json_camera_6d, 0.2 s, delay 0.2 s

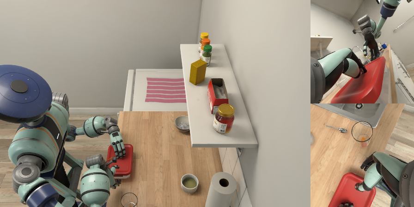R -189 359 1405, 29 1 96, 8 100 -3, 52, tips 15 13 124, 21 80 126, 4 80 125, -13 81 121. L -199 289 1513, 26 97 -1, -25 8 97, 0, tips 13 -51 121, 21 -47 124, 4 -51 124, -13 -50 122. Camera 1308, 0 -74 -68
{"right": {"position": [-0.189, 0.359, 1.405], "rotation": [0.953, -0.087, -0.290, 0.081, 0.996, -0.033], "gripper": 0.052, "thumb": [0.015, 0.013, 0.124], "index": [0.021, 0.080, 0.126], "middle": [0.004, 0.080, 0.125], "ring": [-0.013, 0.081, 0.121]}, "left": {"position": [-0.199, 0.289, 1.513], "rotation": [-0.935, 0.245, -0.257, -0.245, 0.077, 0.966], "gripper": 0.000, "thumb": [0.013, -0.051, 0.121], "index": [0.021, -0.047, 0.124], "middle": [0.004, -0.051, 0.124], "ring": [-0.013, -0.050, 0.122]}}

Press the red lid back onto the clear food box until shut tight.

{"right": {"position": [-0.188, 0.360, 1.406], "rotation": [0.953, -0.086, -0.289, 0.080, 0.996, -0.033], "gripper": 0.052, "thumb": [0.015, 0.013, 0.124], "index": [0.021, 0.080, 0.126], "middle": [0.004, 0.080, 0.125], "ring": [-0.013, 0.081, 0.122]}, "left": {"position": [-0.198, 0.284, 1.509], "rotation": [-0.935, 0.243, -0.258, -0.248, 0.070, 0.966], "gripper": 0.000, "thumb": [0.017, -0.063, 0.115], "index": [0.019, -0.034, 0.118], "middle": [0.004, -0.044, 0.122], "ring": [-0.013, -0.047, 0.122]}}
